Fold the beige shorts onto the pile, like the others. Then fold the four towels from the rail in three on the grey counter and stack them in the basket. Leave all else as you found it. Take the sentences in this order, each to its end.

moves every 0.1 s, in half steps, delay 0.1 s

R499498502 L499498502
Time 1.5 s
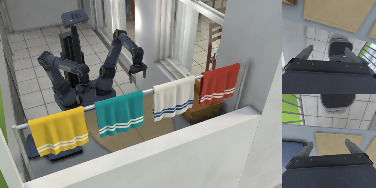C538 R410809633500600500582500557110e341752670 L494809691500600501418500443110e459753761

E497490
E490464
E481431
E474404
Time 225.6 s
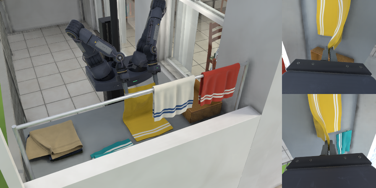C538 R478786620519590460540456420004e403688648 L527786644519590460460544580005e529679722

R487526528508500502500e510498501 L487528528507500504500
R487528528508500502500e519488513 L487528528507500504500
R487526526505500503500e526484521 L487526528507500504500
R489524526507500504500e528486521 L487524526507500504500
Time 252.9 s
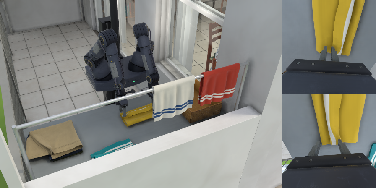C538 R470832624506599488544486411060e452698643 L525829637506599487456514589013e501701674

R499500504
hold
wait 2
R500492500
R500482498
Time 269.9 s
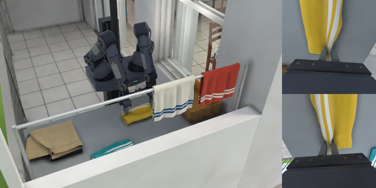C538 R476832624503600492544492411013e449699640 L520831647504600493455509589014e501700675

R504460484501500502500 L512460485
R504460483 L513458483502500499500
R507458479502500500500 L513458481
R507456479502500500500 L516458479502500500500
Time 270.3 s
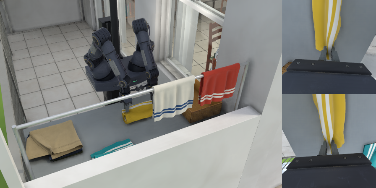C538 R477823621503600493544492411013e442696641 L522823644503600493455507589014e499696680

R505454479501500502500 L516456479504500501500e491492512
R505454481501500502500 L515454481e487494511
R504454484503502503500 L510454486502500500500e490490514
R503452488 L508452492502500500500
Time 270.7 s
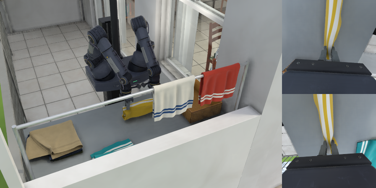C538 R479813616502600495544495411013e434692642 L525812638502600495456505589014e496693684

R502450492501500502500e471488507 L508450494
R500448494501500502500 L507450496504500501500
R500450494 L505452495
R500450494501500502500 L505452497
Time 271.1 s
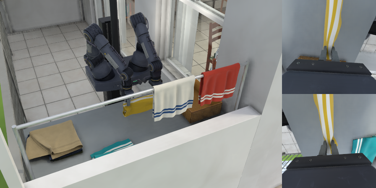C538 R480802614501600497544496410013e429690644 L526802636501600497456503590014e496689689

R499450496503500503500 L506452500502500499500
R500452498 L504454499504500499500
R499454498 L504454499e495494513
R499456498501500502500 L504456501502500500500e497494514
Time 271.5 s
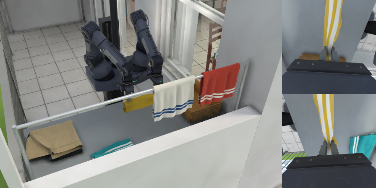C538 R481793613500600498544498410013e426688646 L526793635501600499456502590014e496687692

R498456500 L503458503502500500500
R498460500502500500500 L503460503
R498464500502500500500 L504464501502500500500
R498468500 L502468500
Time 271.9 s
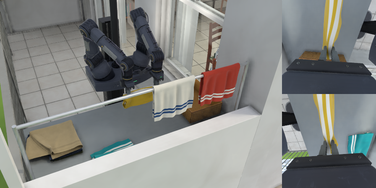C538 R481783613500600500544500410013e423686650 L526783635500600499456501590014e496685697

R498480501 L503480503
R498492501 L503494505502500499500
hold
hold
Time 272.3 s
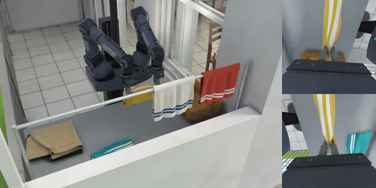C538 R481780613500600500544500410013e422685650 L526780635500600500456500590014e496684698

hold
hold
B501500505
B502500515
B502500527
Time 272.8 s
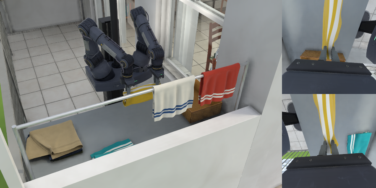C538 R482780613500600500545500411013e423685650 L527780635500600501455500589014e496685698

B503501537
B505501546
L503498503 B506501557
L504498501500498500500 B506501565
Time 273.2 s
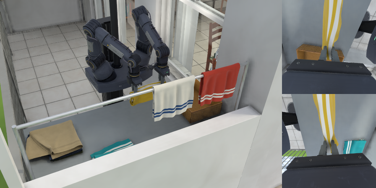C538 R497780616500600500555500417013e436685644 L539780644500600501444499583014e501685702

B506501571
L502500505 B507501574
B508501578
B508501580
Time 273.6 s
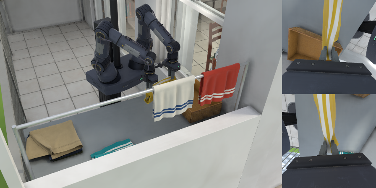C538 R521780624500600500572500430013e456685639 L556780661500600501428499569014e507684711

B507501579
B507502575
B507502572
B506501566
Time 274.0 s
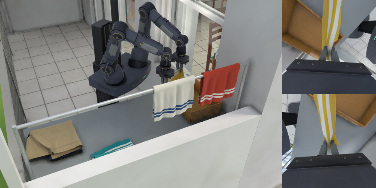C538 R545780640500600500586500449013e478685639 L570780684500600501414499550014e512684720

B505500558
B505500551
B504501540
B503501529
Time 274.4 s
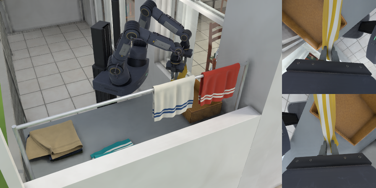C538 R559780654500600500593500464013e492685642 L577780701500600501406499535014e513684727

B502500517
hold
hold
L499498503
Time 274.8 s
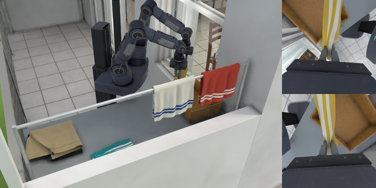C538 R563780658500600500595500468013e495685642 L579780706499600501405499531014e513684728

hold
hold
R498498501500500500500 L498498501500500500500
hold
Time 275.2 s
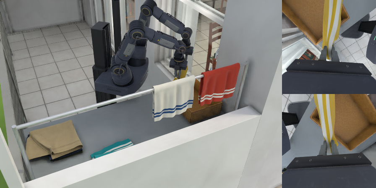C538 R563780658500600500595500468013e495685642 L579780706499600501405499531014e513684729

hold
L499500503
hold
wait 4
R509498495500494500500 L502498499500494500500
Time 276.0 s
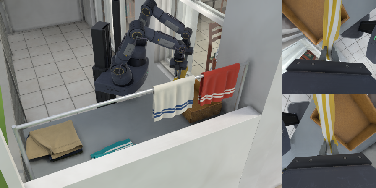C538 R563780658500600500595501468013e495685642 L579780706499600500405499532014e513684729

R522498490499490498500 L506498494502490499500
R529498486499488498500 L509498492501488497500
R529498486501486497500 L509498492501488497500
R530496485501486497500 L509498492499486498500
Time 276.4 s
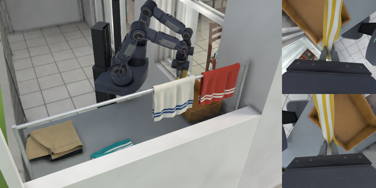C538 R568780656500600500597500474013e499687642 L580780704500600501403500525014e514686726

R532496484499486498500 L509498492500486500500
R535498484499484498500 L510498489501484497500
R536498486501482497500 L510498489501484497500
R536498486501482497500 L510498489501484497500
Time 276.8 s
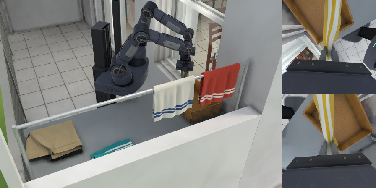C538 R575780652501600501599499484013e504690641 L583780702501600501401501515014e514687723

R538498485501482497500 L510498489501482497500
R540498486501482497500 L510498489501482497500
R540498486500482496500 L509498488501480497500
R540498486500482496500 L508500486501480497500e499516475
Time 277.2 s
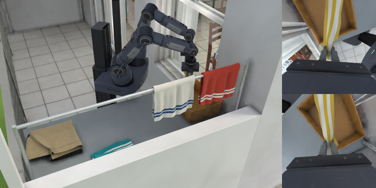C538 R584780649503600502600497497013e510695640 L585779699503600502400503503014e515689720

R541498487500480496500 L508500486500480496500e498516473
R542500489500478496500 L508500486500480496500
R545502490500476496500 L509502483500478496500
R548506491501476495500 L509506483500476496500
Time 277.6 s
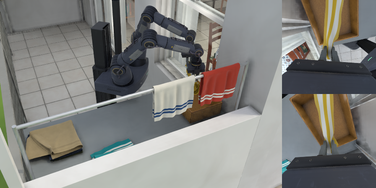C538 R594780646505600502599495512013e516700639 L587780695506600503401506488014e514692715

R549510492501476495500 L509510483501474495500
R547514493500474493500 L510514482500474493500
R544516493500476493500 L509516483499476494500
R541518495500478493500 L505520485500478496500
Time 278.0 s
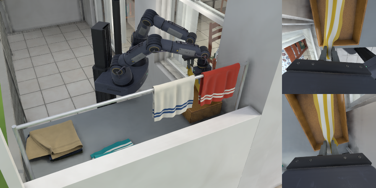C538 R603782644508600504596491528013e522706638 L590782692509600504404510472014e514696711

R536520498499482494500 L506522490500482496500
R528522500499486494500 L505522493501486495500
R523524503501490495500 L502522496501490495500
R516528504501494495500 L503528498500494496500e502520480
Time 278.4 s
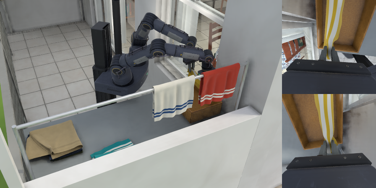C538 R612788643512599506590487541013e528714638 L592788689512599506410514459013e514700705

R513534506501496495500 L505536501500496496500
R511540507 L507540505
R510544506501498497500 L506544506501498497500
R506544503501498497500 L506544506501498497500
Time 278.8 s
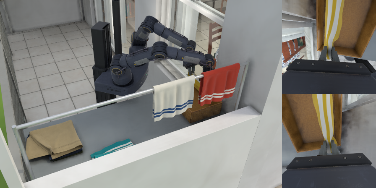C538 R615795644514599507589484543013e530717638 L593795688514599507411516457013e515703702

R504542502500498496500e509524488 L505542504501498497500
R499538503501498497500e507522489 L502538503
R498536501 L499536503
R498530501 L499532503
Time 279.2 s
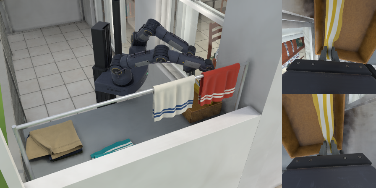C538 R616805644515598508588483543013e533723636 L594805689515599507412517457013e518708699

R497530502 L497530502
R498528501 L497528502e505520485
R497524499 L497524502e504520486
R497514499 L498514501e505512493
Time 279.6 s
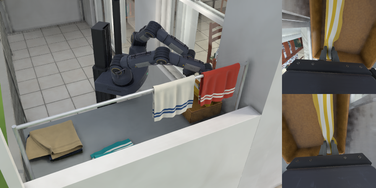C538 R616812644515598508588483543013e534725636 L594812689515599507412517456013e520712697

R497504502 Le503506498
hold
hold
hold
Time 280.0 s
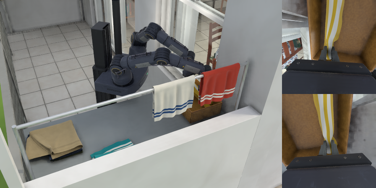C538 R616813644515598508588483543013e534726636 L594813689515599507412517457013e520712697

hold
R499498503 L499498503502498499500
R500496504
hold
R498498504
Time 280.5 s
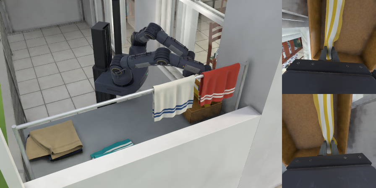C538 R616813645515598508588483543013e534726636 L594813689516598508412518456013e520712697

hold
R498498501
hold
hold
hold
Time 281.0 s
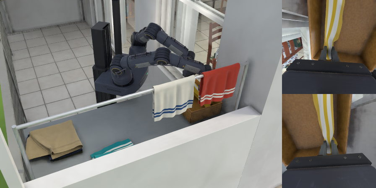C538 R616813645515598508588483543013e534726636 L594813689516598508412518456013e520712697

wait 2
R493504500 L494504501
R489510497 L490510499498500501500
R487514494498498501500 L485514495
R484516493 L484516496
R483518494498498501500 L481518495498500501500
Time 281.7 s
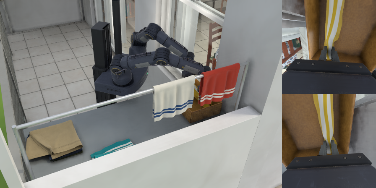C538 R614816644515599507588484544013e533726635 L592816688515599507412517456013e519713696

R482518492 L481520495
R479518492498498501500 L480520493499498503500
R478518490 L479520492499498503500
R478518490497500502500 L479518492
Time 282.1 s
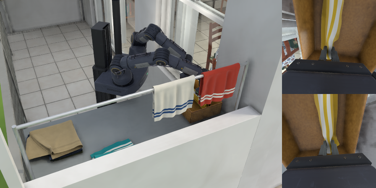C538 R610820642514599507588485544013e533725633 L589820687514599507411515456013e519714695

R476520491498500504500 L476520491499500503500
R477518493 L476520491498500504500
R478520490499498503500 L477520493
R476520491 L477520493499498503500
